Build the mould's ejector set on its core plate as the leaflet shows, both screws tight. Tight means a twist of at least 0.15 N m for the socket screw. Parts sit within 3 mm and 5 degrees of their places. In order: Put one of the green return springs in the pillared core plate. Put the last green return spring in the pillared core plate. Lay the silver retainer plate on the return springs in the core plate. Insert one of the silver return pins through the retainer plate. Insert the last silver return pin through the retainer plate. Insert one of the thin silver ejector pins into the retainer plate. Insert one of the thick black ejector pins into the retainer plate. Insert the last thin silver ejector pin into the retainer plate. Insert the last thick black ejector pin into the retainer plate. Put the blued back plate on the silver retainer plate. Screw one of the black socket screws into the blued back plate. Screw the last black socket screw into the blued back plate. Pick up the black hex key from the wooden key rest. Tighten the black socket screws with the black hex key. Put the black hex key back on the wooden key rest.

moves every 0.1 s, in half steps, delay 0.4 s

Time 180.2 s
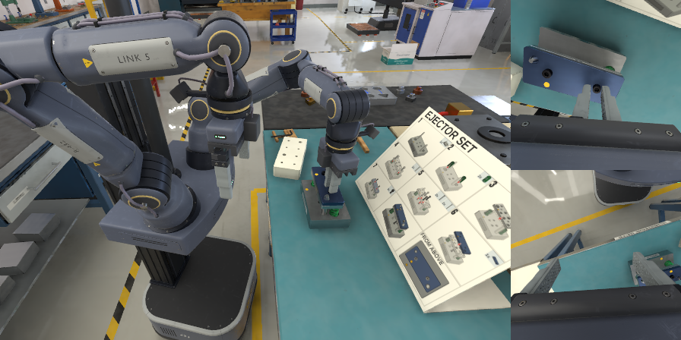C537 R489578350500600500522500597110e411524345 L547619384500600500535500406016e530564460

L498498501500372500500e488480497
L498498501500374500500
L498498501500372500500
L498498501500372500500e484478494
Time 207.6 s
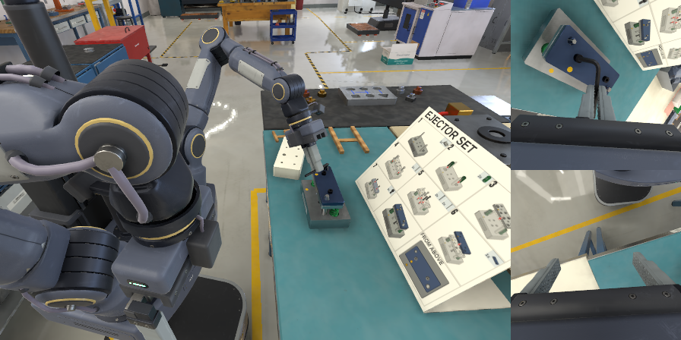C537 R478578293500600500523500597110e400524288 L540612394535581453548441435005e468551479

hold
hold
hold
L496502502
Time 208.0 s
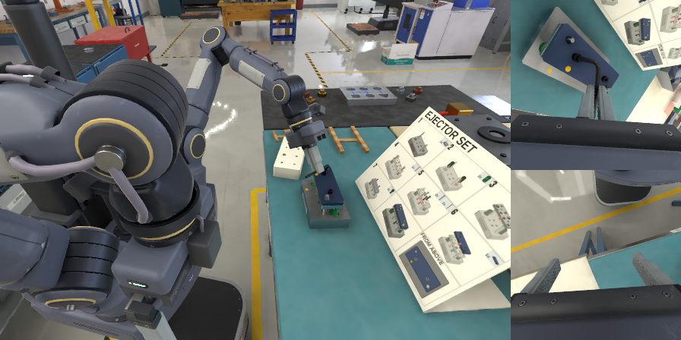C537 R478578293500600500523500597110e400524288 L540612393535581453548441435005e469551479

L496504502
L496506502
L499504498
hold
L501500497
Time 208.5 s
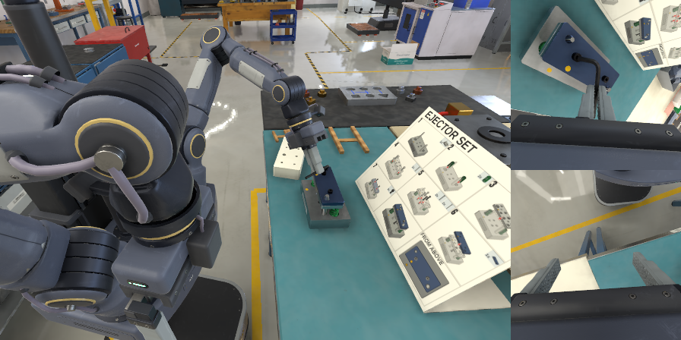C537 R478578293500600500523500597110e400524288 L540613393535581453548441435005e469551479

L498500496497500497500
L498498496492500493500
L496498500483500486500
L495496502475502483500
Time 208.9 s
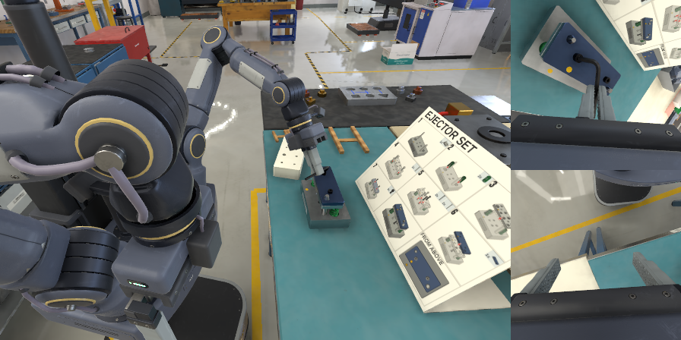C537 R478578293500600500523500597110e400524288 L540614393535581453548441435005e469551479

L492496506471504480500
L491496509469506481500
L491498509472506482500
L491498509475510483500
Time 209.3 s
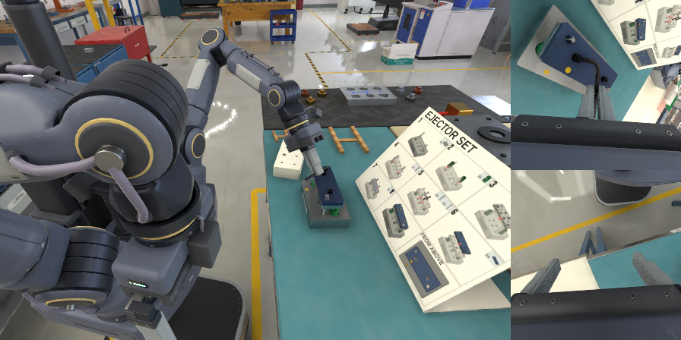C537 R478578293500600500523500597110e400524288 L540614393540575447544433440005e467552481

L489500509484516490500
L488500512491524495500
L490502511497530499500
L490502511498532501500
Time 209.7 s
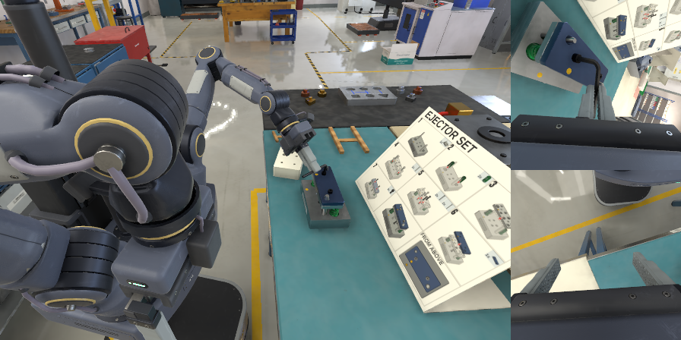C537 R478578293500600500523500597110e400524288 L539613395547556432531417454005e460568491

L492500506501520502500
L495500502
L496500502503502501500
hold
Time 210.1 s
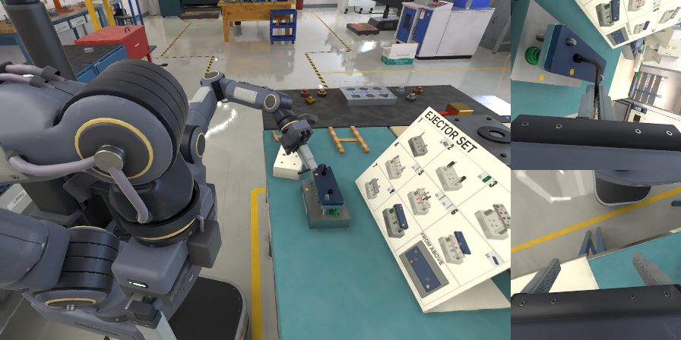C537 R478578294500600500523500597110e400524288 L537613397536549421520413455005e460590497

hold
L495500504500504500500
L495500504500510500500
L494500507503518501500
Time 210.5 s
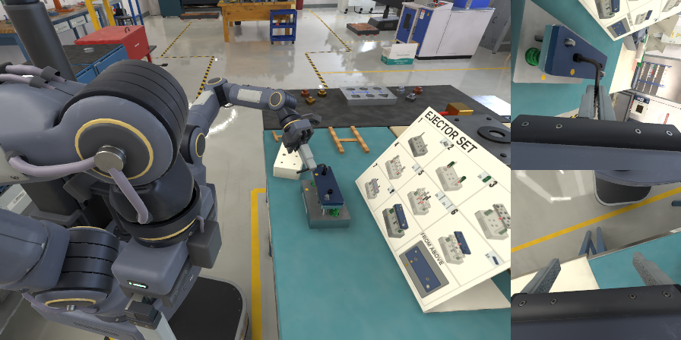C537 R478578293500600500523500597110e400524288 L537613398531549419517413454005e462596498

L493500510503524501500
L492498512502526499500
L492498512502526499500
L492496512502520499500
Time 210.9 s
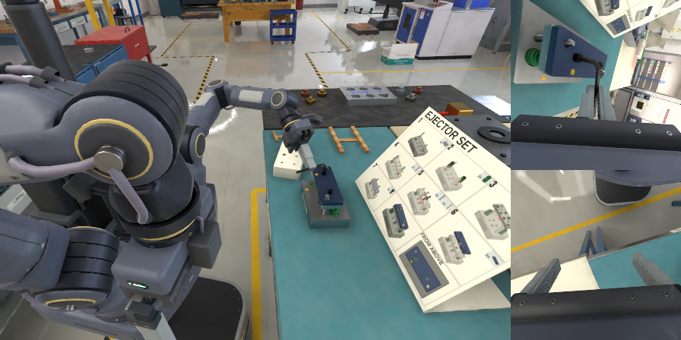C537 R478578293500600500523500597110e400524288 L537613398527549417515413454005e462598497

L493496510502514499500
L494496507502508499500
hold
hold
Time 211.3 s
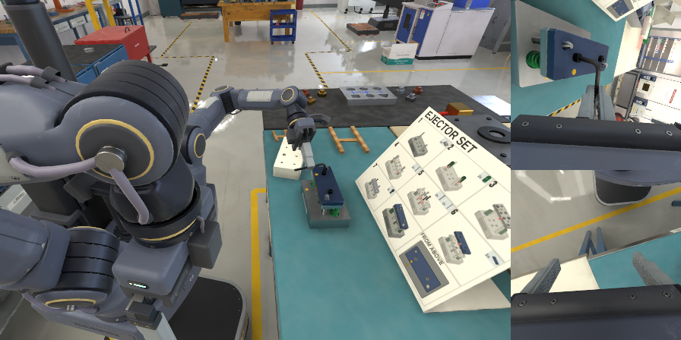C537 R478578293500600500523500597110e400524288 L536613399512549414507413451005e467603496

L494496507502506499500
L493496510502512499500
L492496512502518499500
L491496515502524499500
L492496517502528499500
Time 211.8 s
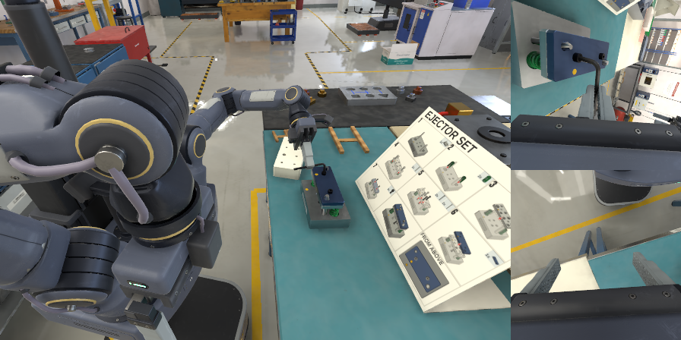C537 R478578293500600500523500597110e400524288 L536613400509549413505413451005e469604496

L495496518502526499500
L496496515502522499500
L497496512501516497500
L496496511501510497500
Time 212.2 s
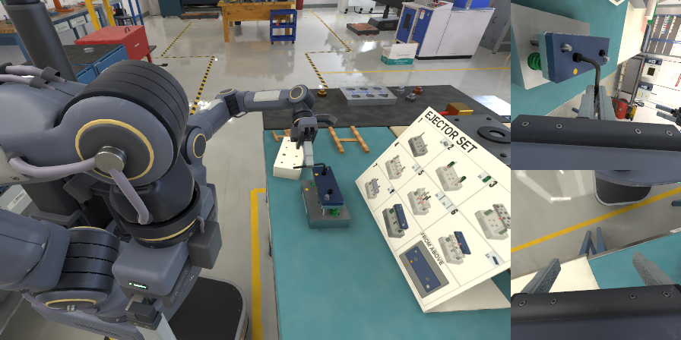C537 R478578293500600500523500597110e400524288 L535613401500549413500413451005e473606494

hold
hold
L496496511502506499500
L498496514502512499500
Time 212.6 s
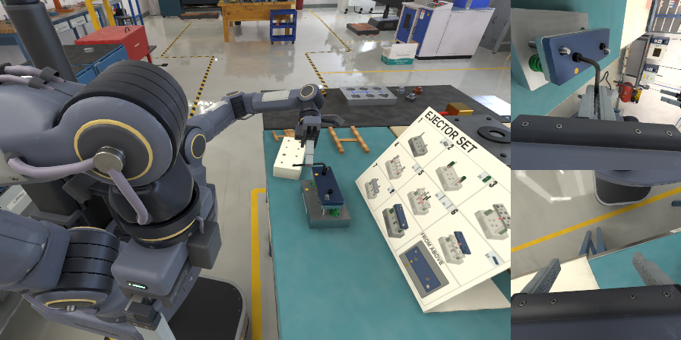C537 R478578293500600500523500597110e400524288 L535613402487549414493413451005e478607492

L497496517502520499500
L498496519503524497500
L497496521503528497500
L499496522503528497500
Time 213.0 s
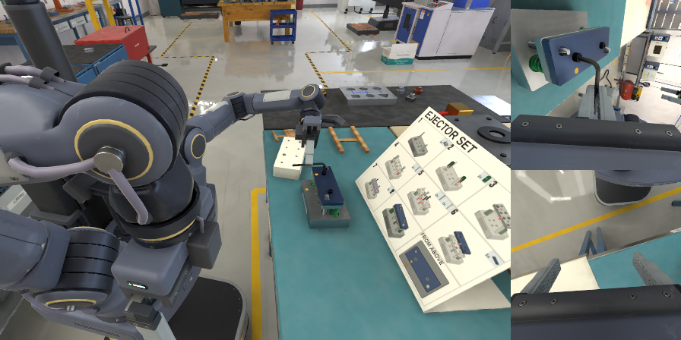C537 R478578293500600500523500597110e400524288 L535614403486549414492413452005e479607492

L498496521501522497500
L499496518501516497500
hold
hold
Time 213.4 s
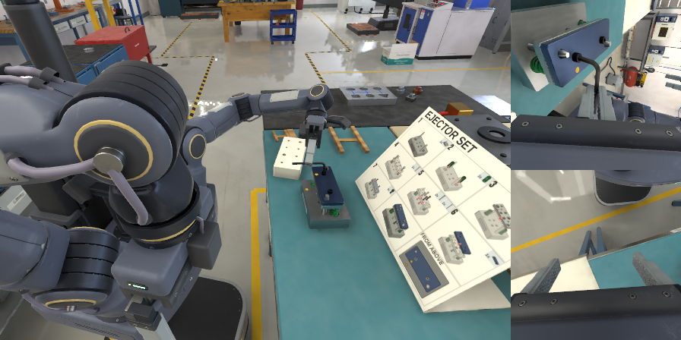C537 R478578293500600500523500597110e400524288 L535614404473549417485413453005e485607489

L497496512
hold
hold
L497494508504498498500
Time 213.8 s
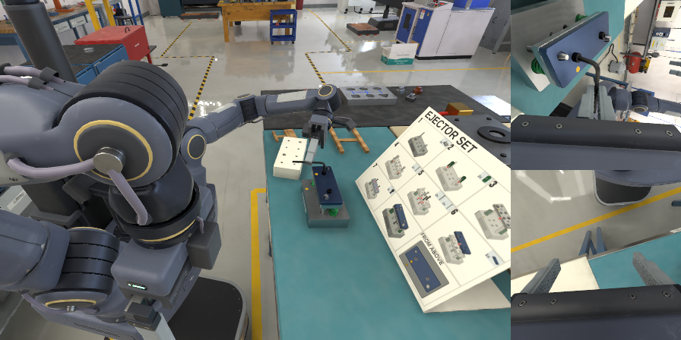C537 R478578293500600500523500597110e400524288 L535614405465548420481412456005e489607486

L496494506504492498500
L497492503503488497500
L498490501501486497500
hold
hold
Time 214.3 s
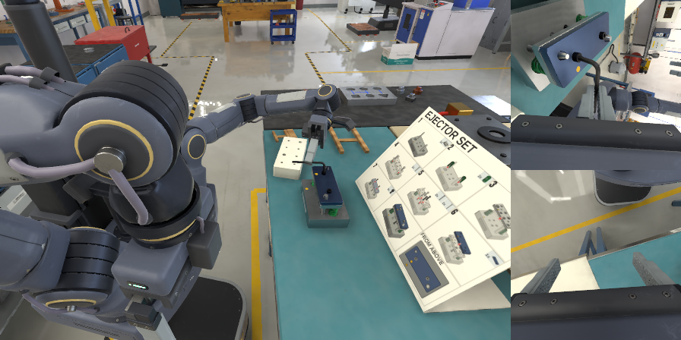C537 R478578293500600500523500597110e400524288 L535614405466549420481413455005e488607487

L502494499
L501494497503498501500
L498492495503494503500
L497494493506488504500
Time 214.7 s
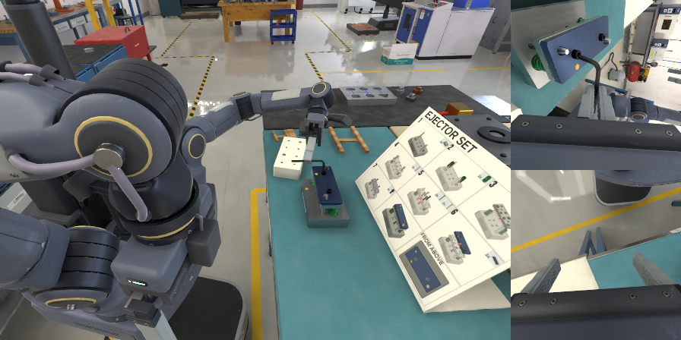C537 R478578294500600500522500597110e400524288 L535613406472550418483413453005e485606489

L497494488511478504500
L497494484516472506500
L498494481517470508500e479464512
Re500500500 L500496480517468508500
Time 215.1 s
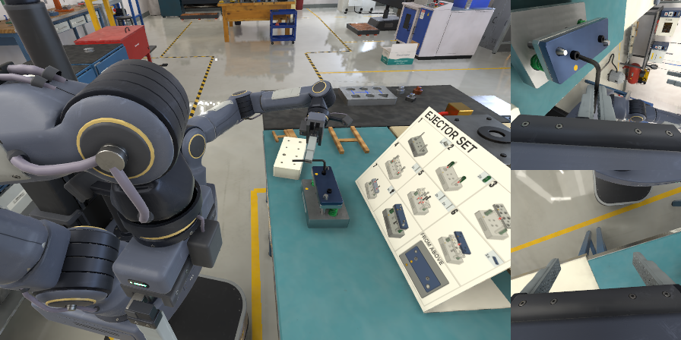C537 R478578294500600500523500597110e400524288 L535612405473550418486414451005e485605489

L502496479517470508500
L502498481517470508500
L503494483517468508500
L503498483517468508500
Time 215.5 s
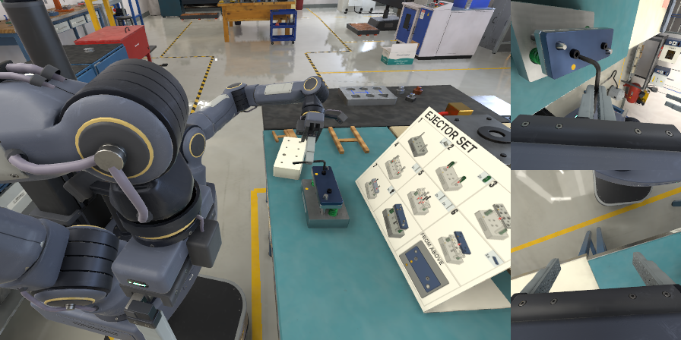C537 R478578293500600500523500597110e400523288 L535611402487558420500419441005e481599491

L503498483517470508500
L503498483517470508500
L505500482517468508500
L505502482517470508500
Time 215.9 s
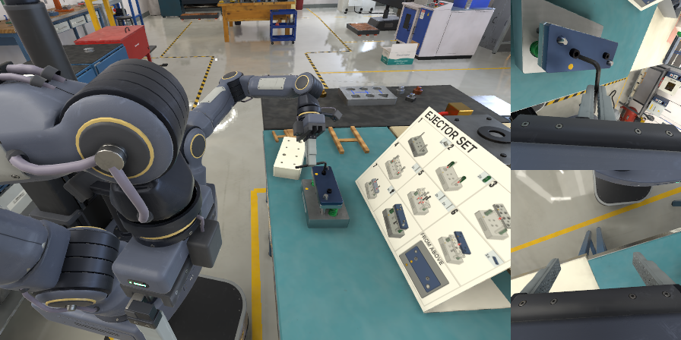C537 R478578294500600500523500597110e400524288 L536611398500567426519427434005e478589491

L505502487514476507500
L504500494511482504500
hold
hold
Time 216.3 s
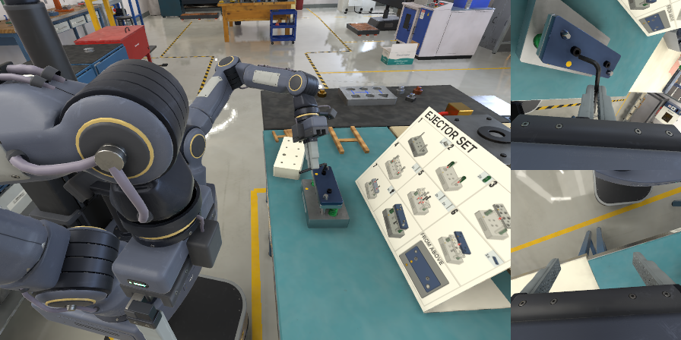C537 R478578294500600500523500597110e400524288 L537611395511576436538437432005e477575489

hold
hold
hold
L497498499
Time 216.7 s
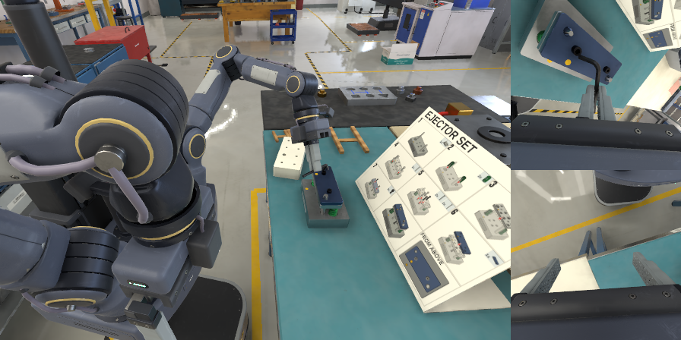C537 R478578293500600500523500597110e400524288 L538611393516580442547443433005e476566485

hold
hold
L499500498503498501500
L502502499504494500500
L504502498504494500500
L504502498504494500500
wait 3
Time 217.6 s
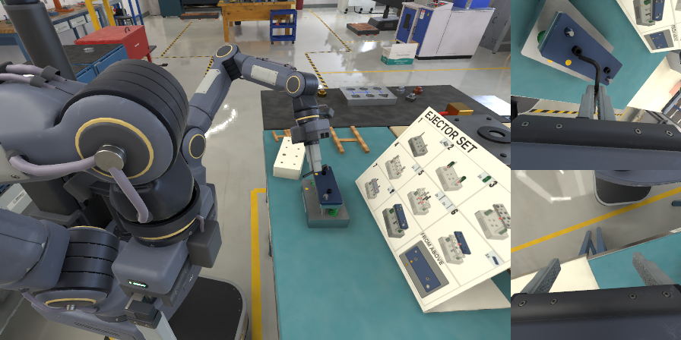C537 R478578293500600500523500597110e400524288 L539612393516581444548444433005e477564484

L498500501
L499502503
L500504500
L499504498
L498504496
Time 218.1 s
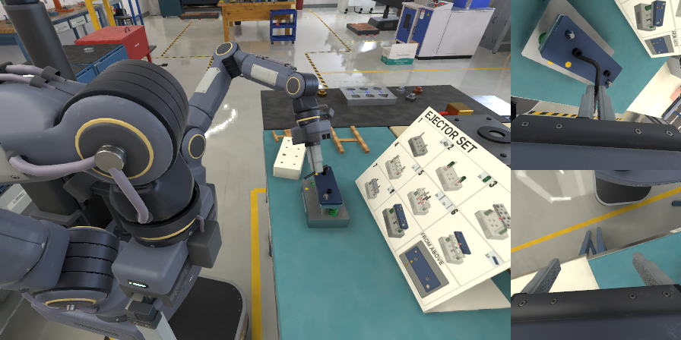C537 R478578293500600500523500597110e400524288 L539612393517582446550445433005e477563483

L498504496
hold
L499504498
L499502498497500497500
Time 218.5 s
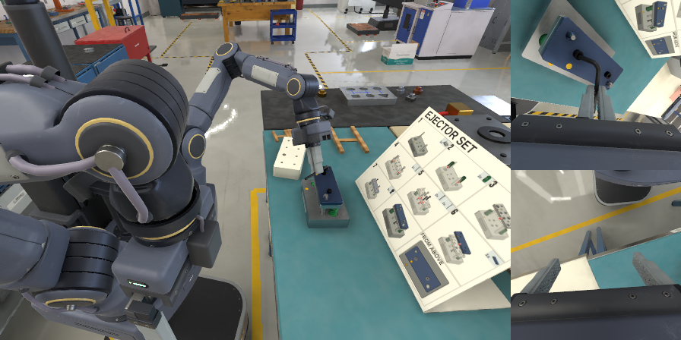C537 R478578293500600500523500597110e400524288 L540613393517582446550445433005e477563483

L499502498491500495500
L497502503482500489500
L494500507475500485500
L492500510471502480500
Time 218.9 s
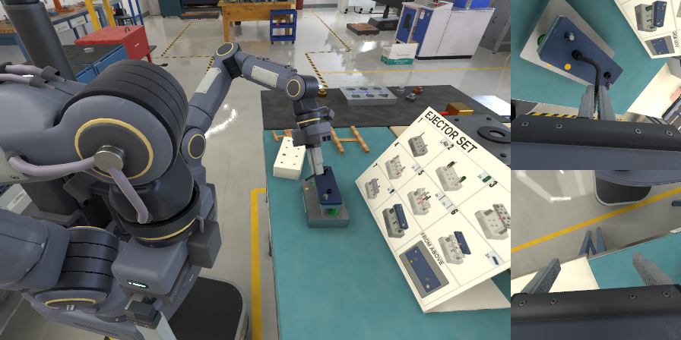C537 R478578293500600500523500597110e400524288 L540614393518582446550445433005e478563483

L492500510471504480500
L492500510472506482500
L491498509475510483500
L490500511482518490500
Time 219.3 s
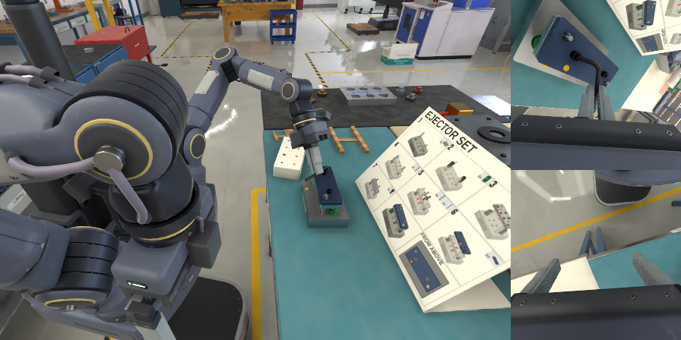C537 R478578293500600500523500597110e400524288 L540613393524574438545434439005e473569488

L488502512492526497500
L489504514498530501500
L491504513501530502500
L493504510501520502500
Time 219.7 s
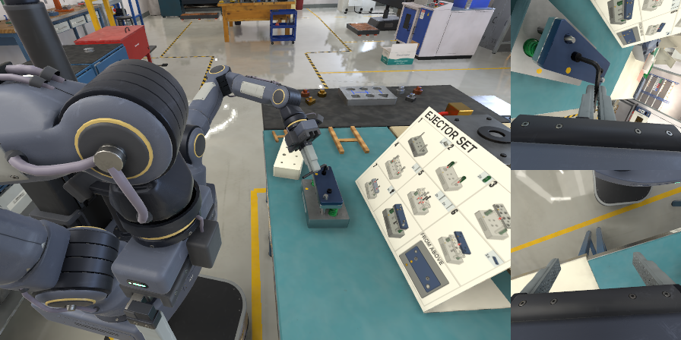C537 R478578293500600500523500597110e400524288 L538613395530557423532418452005e466587496

hold
L496504502501502502500
L498504501
hold
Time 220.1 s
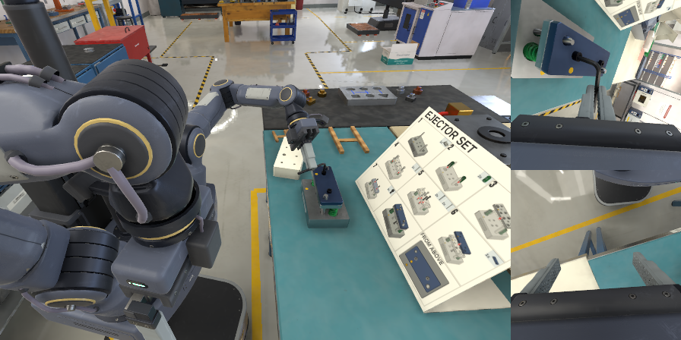C537 R478578293500600500523500597110e400524288 L537613398516553417520416450005e469598496

hold
L498502501
hold
hold
L497500499
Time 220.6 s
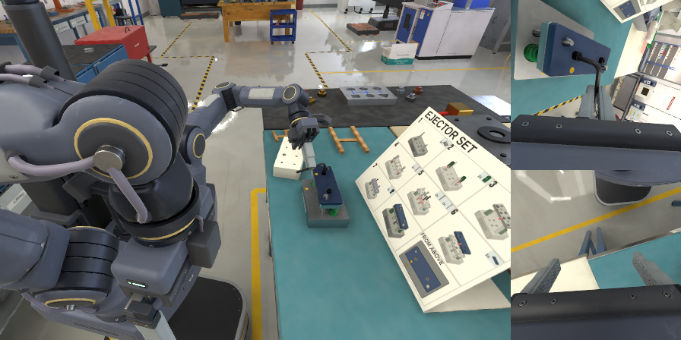C537 R478578293500600500523500597110e400524288 L536613398512553416518416450005e470599495

L497498499
L496494502
L497490499
L499490498500498500500
L499492494503492503500
L503496492507486506500
L508498488513476509500
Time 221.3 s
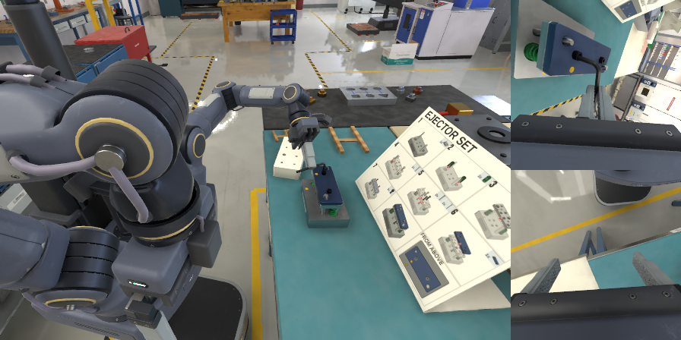C537 R478578294500600500523500597110e400524288 L536612398512553416519416449005e470599495

L511498486517470512500
L510498484517466514500
L510498484517466512500
L511500486517466512500
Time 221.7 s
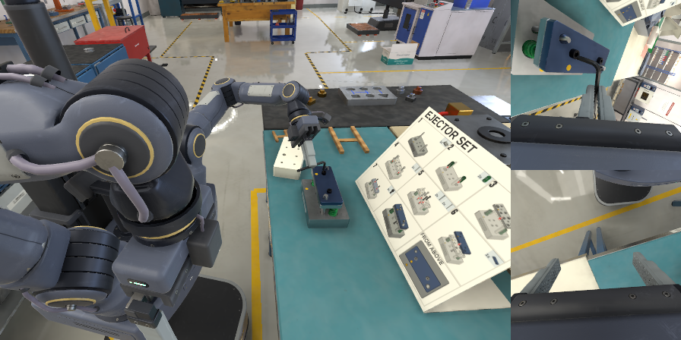C537 R478578294500600500523500597110e400524288 L537611397515555418523418448005e470594495

L512500488517466514500
L515502489517466514500
L514502492515468513500
L512502492514472511500
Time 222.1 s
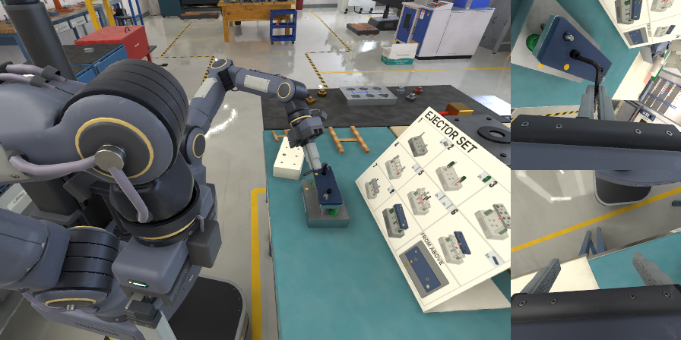C537 R478578293500600500523500597110e400524288 L539611394526566430543427447005e469575492

L507500497510480508500
L502500499506490504500
hold
L498500501
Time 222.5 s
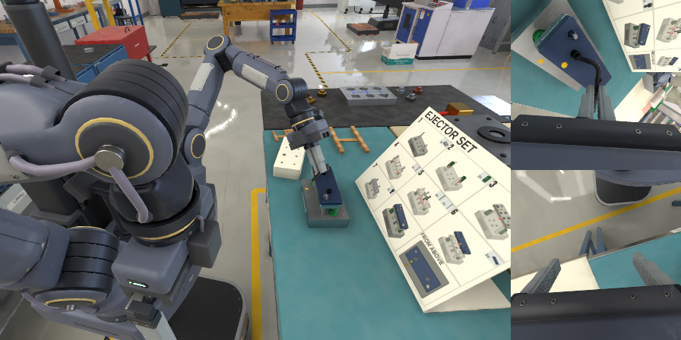C537 R478578293500600500523500597110e400524288 L542612392534577446562438451005e470555481

hold
hold
L497498499496502502500
L496496500493504503500
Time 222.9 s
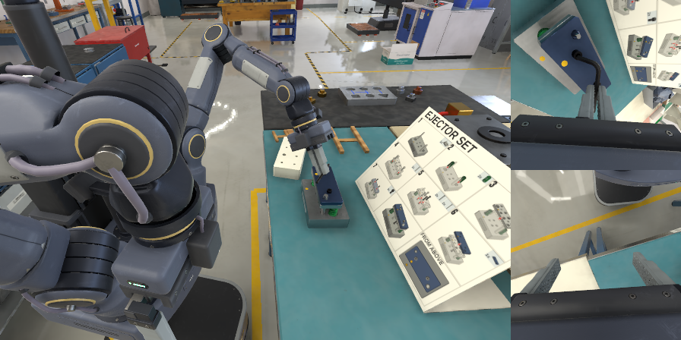C537 R478578293500600500523500597110e400524288 L543612392536581453568443454005e471548476

L496496502491506504500
L496498500491506504500
L497498499495504502500
hold
hold
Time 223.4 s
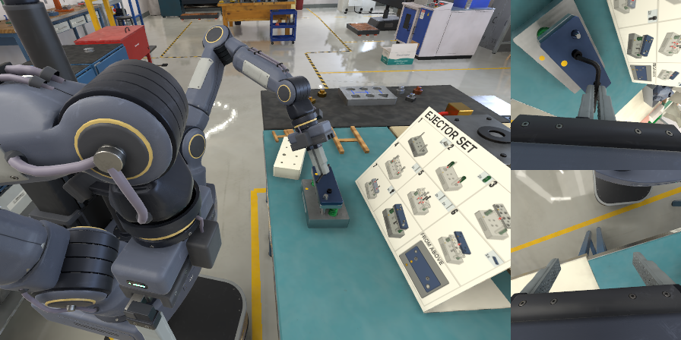C537 R478578293500600500523500597110e400524288 L543612392534580451568443455005e472550477

hold
L499502498
L499506498
L498508496
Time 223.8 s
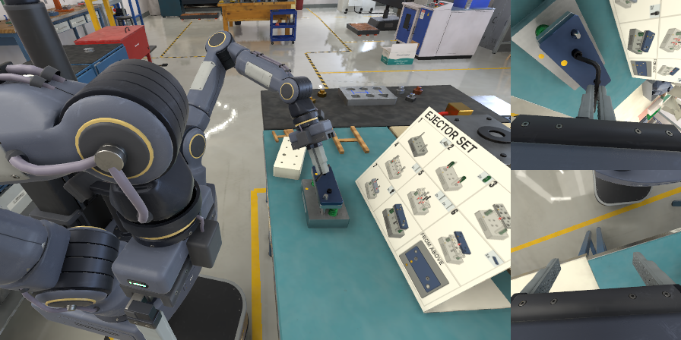C537 R478578293500600500523500597110e400524288 L543612392531578446568442455005e472554480

L497508497
L498508496
hold
L500506496
hold
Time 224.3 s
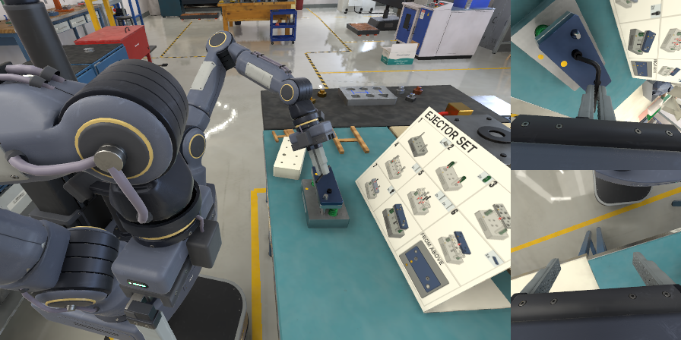C537 R478578293500600500523500597110e400524288 L543613392531579447568442455005e473554480

L499504498495500498500
L497502499492500493500
L496502500486500484500
L492500501483502477500
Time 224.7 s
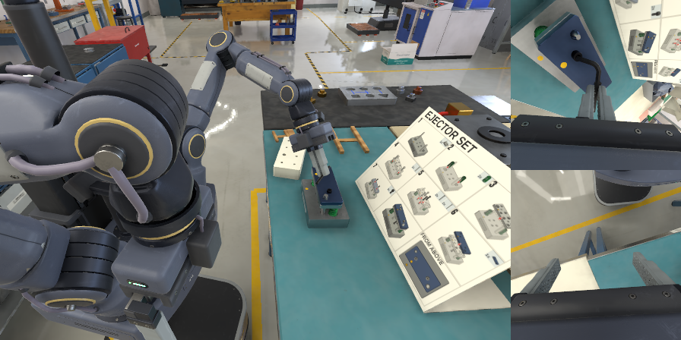C537 R478578293500600500523500597110e400524288 L544614391532579447568442455005e473554479

L488500503479504474500
L486500502479504474500
L486502502479506474500
L485502505481510478500
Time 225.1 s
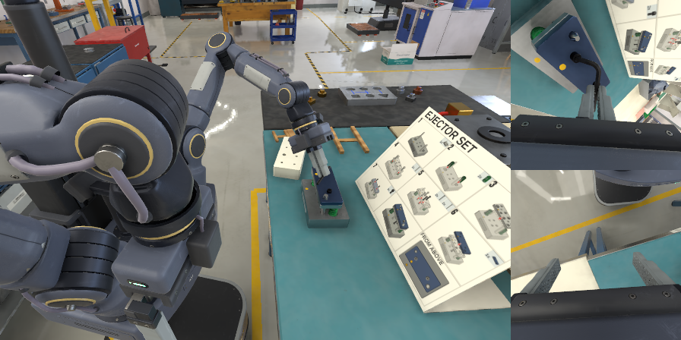C537 R478578293500600500523500597110e400524288 L544614391536574444564436458005e471556481

L483502506486518484500
L483500506492526493500
L486498504497532499500
L486498504498532501500
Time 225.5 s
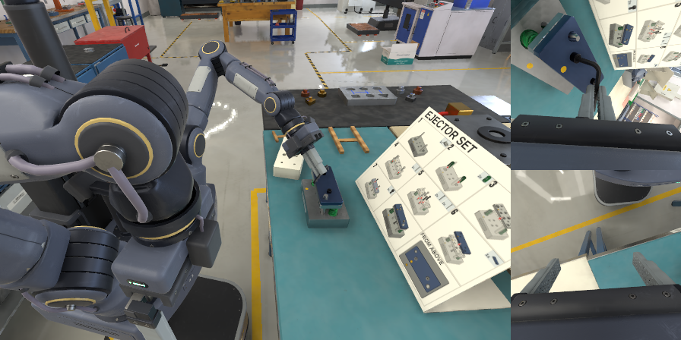C537 R478578294500600500523500597110e400524288 L542613392548557434548420465005e464564489

L489498501500524500500
hold
hold
hold
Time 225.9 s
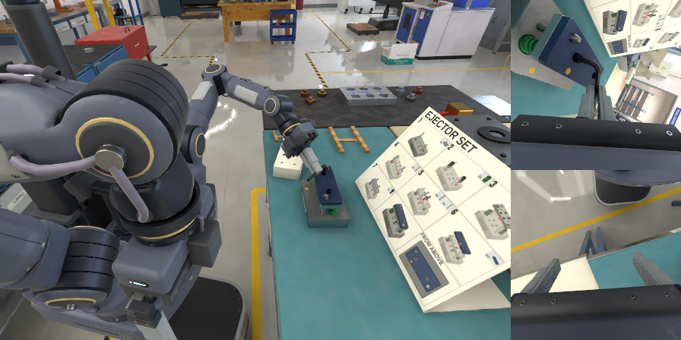C537 R478578294500600500523500597110e400524288 L540613394540550423538414465005e463586496

L496498500501498497500
L497496499501494497500
L499496498501488497500
L499494498502488499500
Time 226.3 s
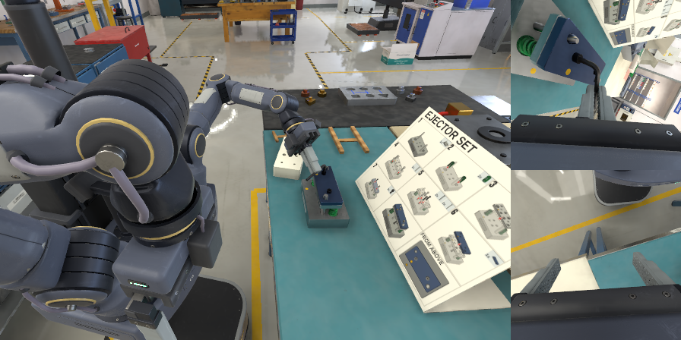C537 R478578293500600500523500597110e400524288 L539613394533549420535414462005e465592497

L499490498502490499500
L500486500
L498486501
L501490502
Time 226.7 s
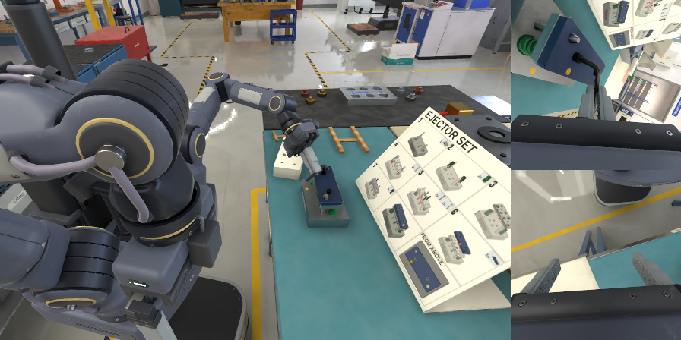C537 R478578294500600500523500597110e400524288 L539614394537549421536414464005e464590497

L498494501504506500500
L498496501509512505500
L496498502515520509500
L496500502519524509500
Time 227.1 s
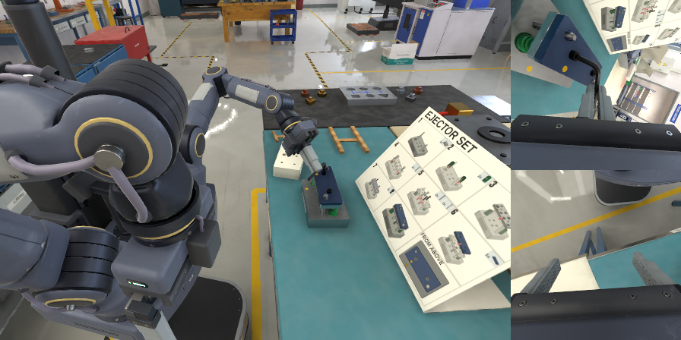C537 R478578293500600500523500597110e400524288 L540612394540549423538414465005e463585496

L495502502522528510500
L495502502523528512500
L495502504523528512500
L495500504522528510500
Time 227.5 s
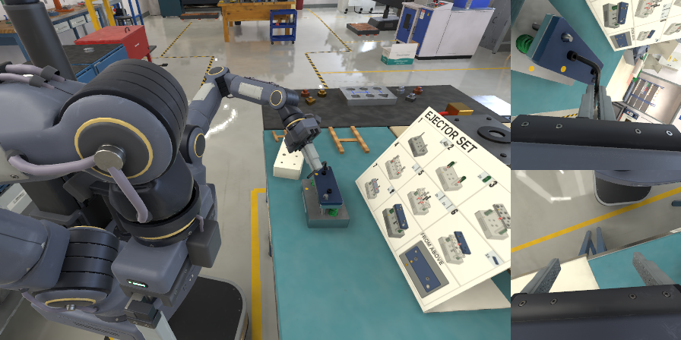C537 R478578294500600500523500597110e400524288 L540611394533555423537418457005e466585495

L495500504522530510500
L493500503522528510500
L493498503519522509500
L495498502514516507500
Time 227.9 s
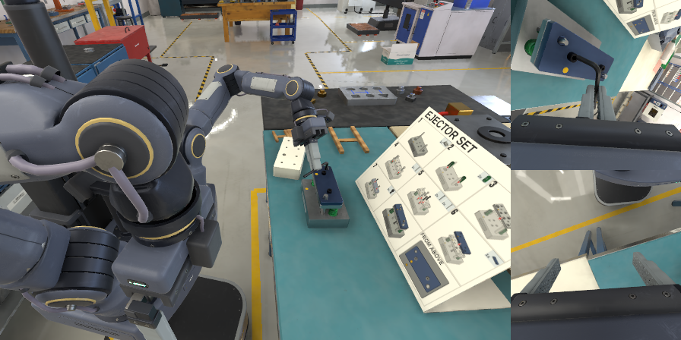C537 R478578293500600500523500597110e400524288 L539612395513568428532428438005e476582491

hold
hold
L498498501
hold
